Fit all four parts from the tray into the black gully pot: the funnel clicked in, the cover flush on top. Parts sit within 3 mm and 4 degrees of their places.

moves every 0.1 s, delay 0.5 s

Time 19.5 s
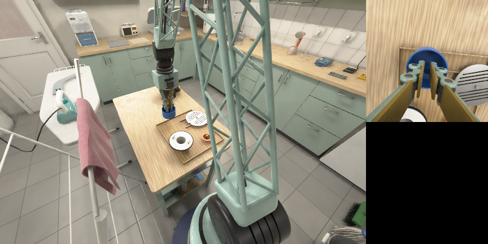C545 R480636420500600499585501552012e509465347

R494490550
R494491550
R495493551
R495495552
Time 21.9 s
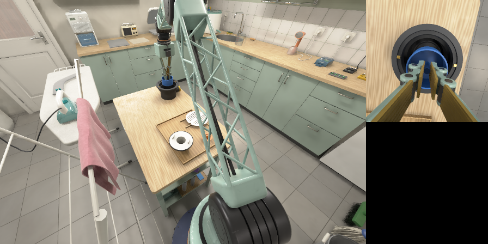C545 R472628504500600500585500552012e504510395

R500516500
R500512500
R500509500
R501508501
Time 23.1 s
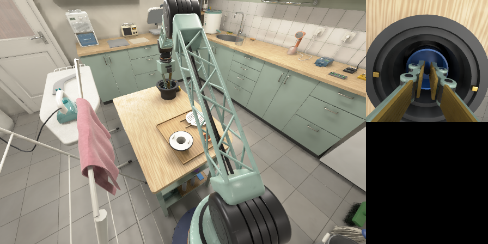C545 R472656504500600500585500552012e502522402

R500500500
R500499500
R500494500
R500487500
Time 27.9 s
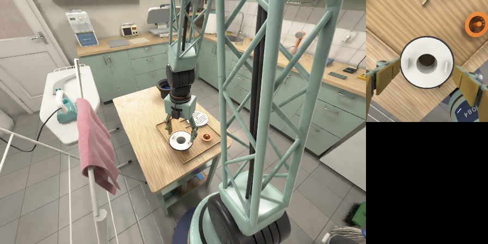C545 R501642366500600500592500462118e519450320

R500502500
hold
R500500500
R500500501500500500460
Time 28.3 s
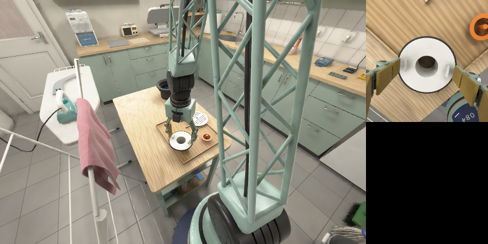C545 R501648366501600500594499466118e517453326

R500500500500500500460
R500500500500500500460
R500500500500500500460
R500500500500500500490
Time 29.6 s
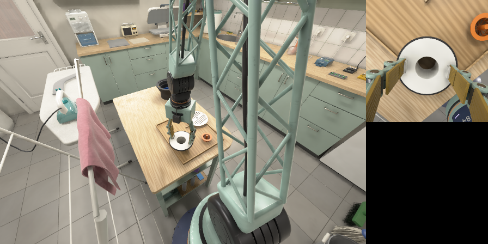C545 R501648366501600500594499466096e517454327

R501492501
hold
hold
hold
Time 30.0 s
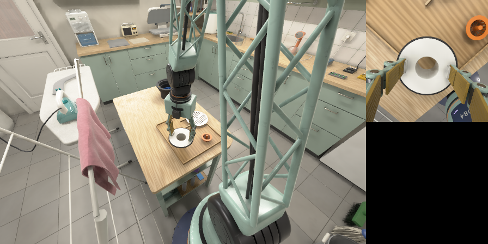C545 R501640366501600500594499466096e520450318

hold
R498498505
R497497513
R494495526
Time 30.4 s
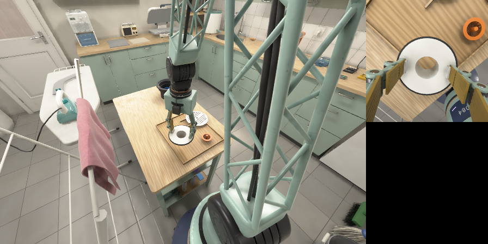C545 R501636366501600499594499466096e522448314

R492492538
R491490546
R490490551
R489492553
R488492554503500500500
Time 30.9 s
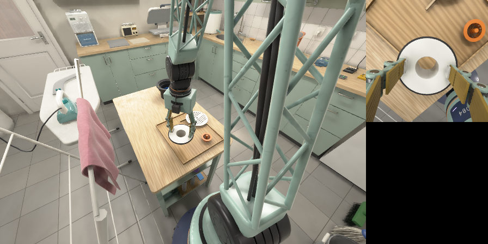C545 R501635368501600500594499466096e522448315

R488491553
R488490552
R488491553
R487491554
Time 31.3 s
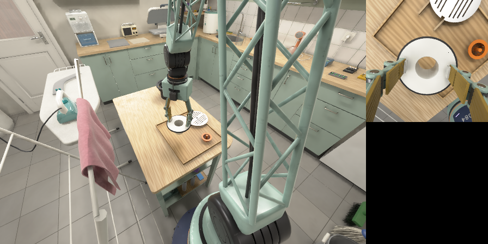C545 R497631386501600498594499466096e520452323

R488491555
R490491554
R490491554
R488490553
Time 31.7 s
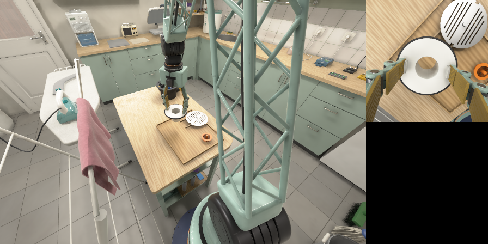C545 R492628409501600498594498466096e518457334

R487490553
R487490553
R488492554
R489494555
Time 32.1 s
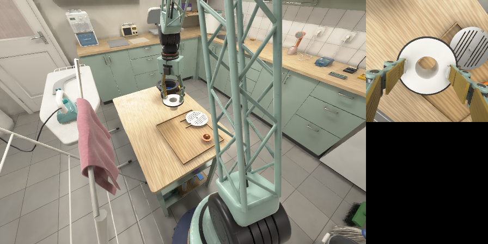C545 R487624431501600498594498466096e515464347

R489496556
R488497557
R487498556
R488499554
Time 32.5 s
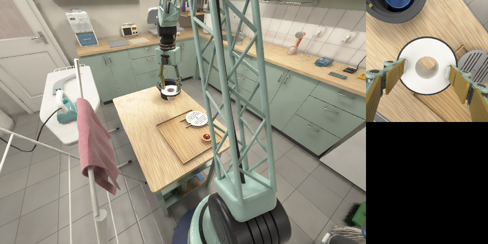C545 R482619454501600498594498466096e512473360

R489501551
R490505547
R492516536
R495527523
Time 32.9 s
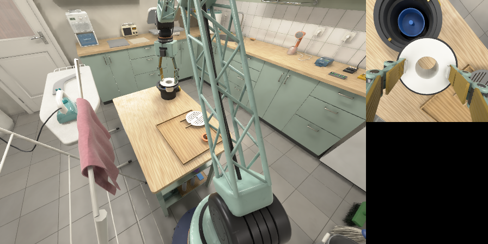C545 R478617477501600498594498466096e508486375

R497532511
R499530502
R500522498
R500513498
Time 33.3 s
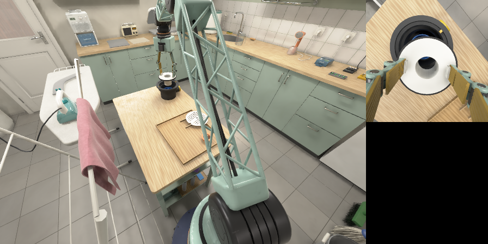C545 R473617499501600498594498466096e505504390

R500505499
hold
hold
R500504500
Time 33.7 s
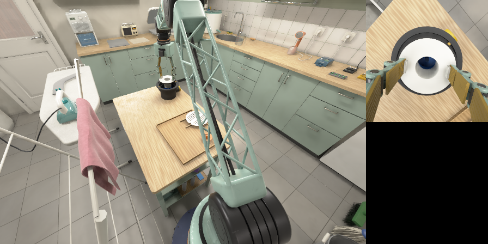C545 R472629505501600499594499466096e503512396

R499510500
R499515500
R500517500
R500515500
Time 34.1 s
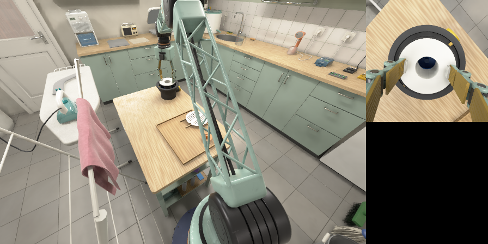C545 R472632504501600500594499466096e503512396

R500513500
R500511500
R500512501
R500510501
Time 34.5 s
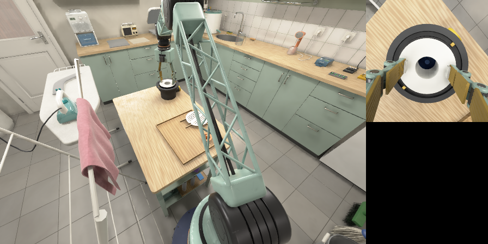C545 R472637505501600500594499466096e503514397

R500506501
R499507501
R499506501
R499504501
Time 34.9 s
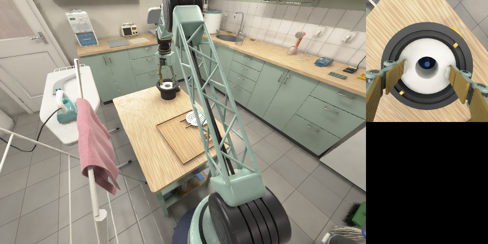C545 R472643504501600500594499466096e502516398

R499501501
R499499500
R500497500
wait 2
R499497500500500500514
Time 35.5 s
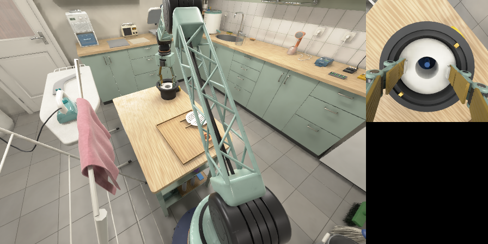C545 R472644505501600500594499466097e502517399

R499497500500500500513
hold
R500498500
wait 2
R500497500
R500491500
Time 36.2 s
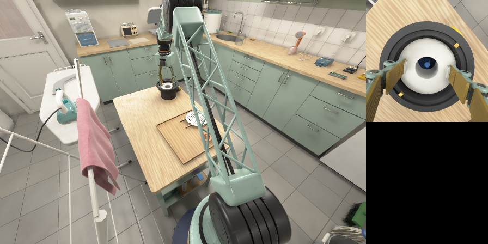C545 R472644504501600500594499466099e502517399

R501481498
R502472496
R507472488
R514481477
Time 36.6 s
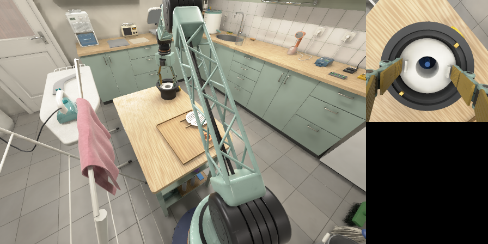C545 R471643504501600500594499466110e502517399

R521491465500500500460
R525497456500500500460
R527499452499500500460
R528500451498500500460
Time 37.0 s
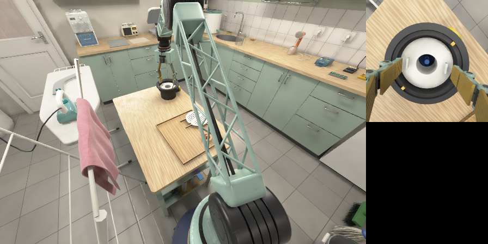C545 R472636504501600500594499466110e503513396

R528501451498500499460
R527502451498500499460
R526504451498500499470
R528505452
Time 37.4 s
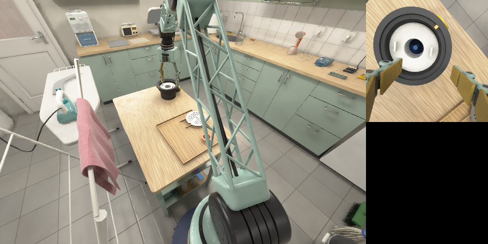C545 R480631490500600501594500466109e508497386

R527505452
R527505452
R526507453
R526508454
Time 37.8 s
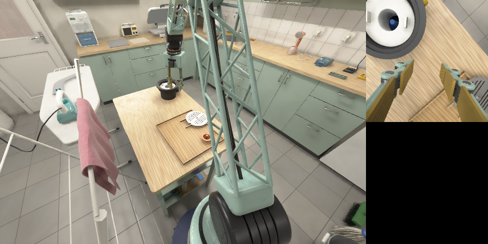C545 R491632470500600502594501466054e515482372

R526509454
R526508454
R526509454
R527508454
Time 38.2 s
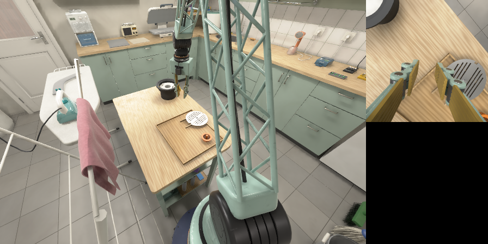C545 R503634449500600502594501466038e521471361

R528508454
R527508453
R526508452
R526507451
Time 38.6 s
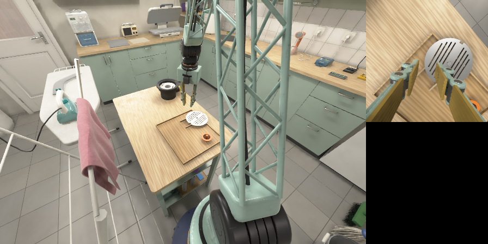C545 R514638429500600502594501466038e527464351

R526506452
R525507455
R522510462
R517513471
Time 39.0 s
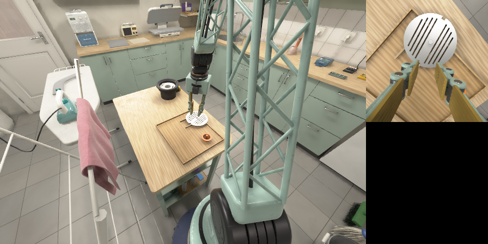C545 R525641409500600502594501466038e533459342

R512515482
R506513492
R502509497
hold
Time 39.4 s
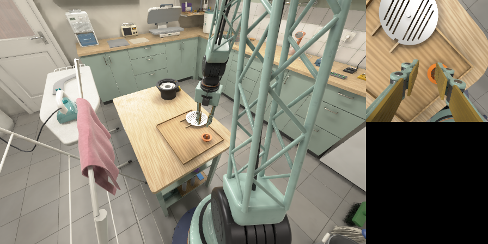C545 R537645387500600502594501466038e540454333

hold
R500500501
hold
hold
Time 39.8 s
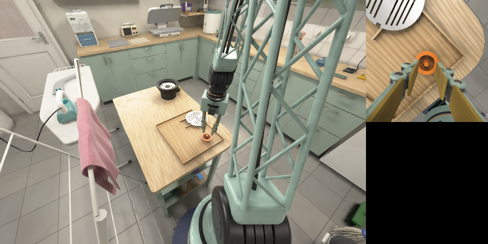C545 R541650380500600501594500466038e541456337

R500506500
R499512501
R499517502
R499518501
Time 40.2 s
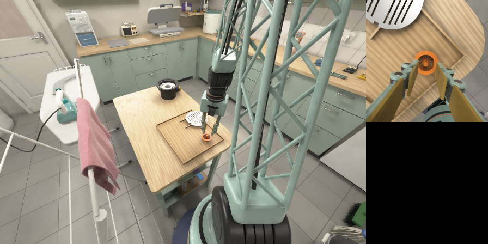C545 R541651380501600500594500466038e541456337

R499515501
R499509500
hold
R500501500
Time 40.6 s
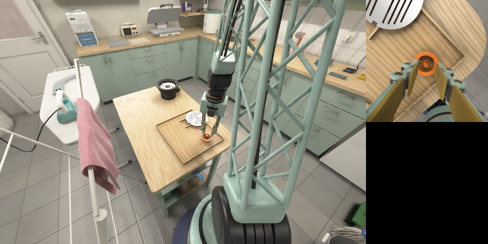C545 R541653381501600500594499466038e541458341

hold
R500500500500500500462
hold
hold
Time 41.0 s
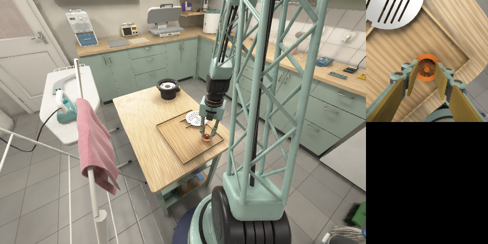C545 R541659381501600500594499466038e541462348

hold
hold
hold
R500499500
R500494500
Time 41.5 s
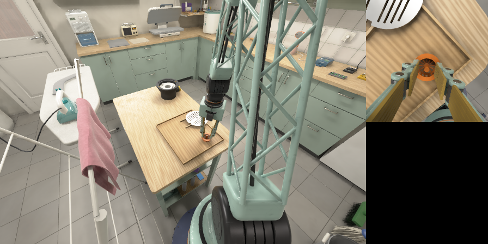C545 R541659381501600500594499466030e541462348

R500488500
R499480500
R499475500
R499479499
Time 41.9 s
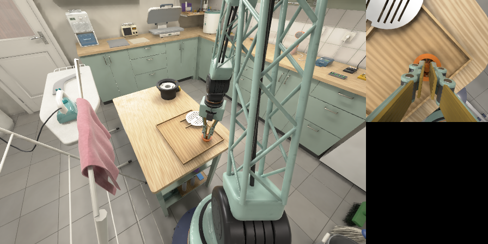C545 R541659381501600500594499466010e541462348

R500487500
R500495501
hold
hold
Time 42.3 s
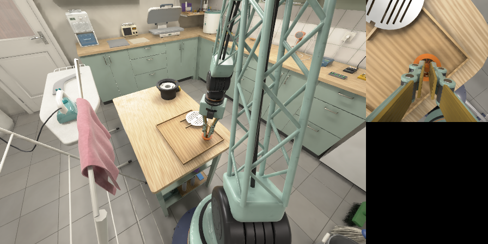C545 R540655381501600501594499466010e541459342

hold
R497499505
R493497513
R487495524
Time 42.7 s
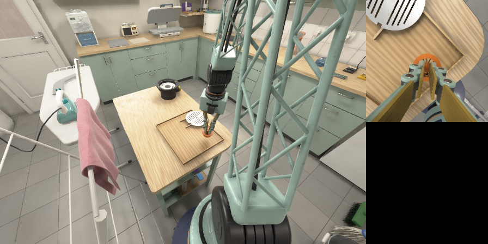C545 R540648381501600500594499466010e541455335

R482494533
R477492541
R475491545
R474490547
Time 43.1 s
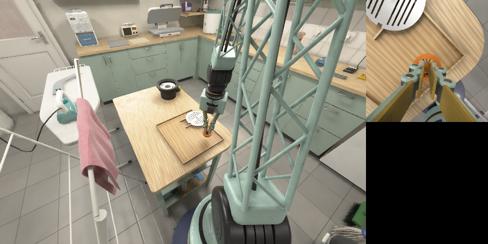C545 R540648382501600500594500466010e540455335

R474491549
R473491548
R472491547
R472490546
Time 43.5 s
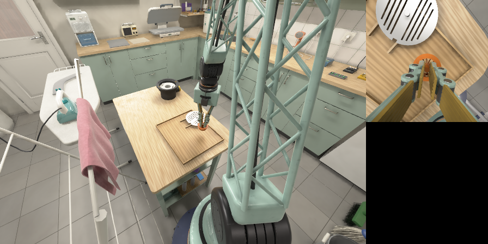C545 R533645395502600499594498466010e536457339

R473491546
R473492547
R473493548
R474492549
